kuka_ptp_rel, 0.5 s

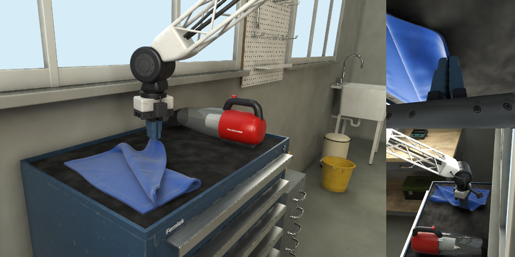R joints -17 7 17 103 0 53 35, 736 221 1027, 0 0 -100, -30 -95 0, 3. Camera 191 769 1267, 58 -77 -28, -79 -61 3

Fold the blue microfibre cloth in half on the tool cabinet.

PTP_REL {A1 -3.87, A2 0.44, A3 -1.25, A4 -2.62, A5 -8.15, A6 1.99, A7 10.92}
GRIP(0.5)
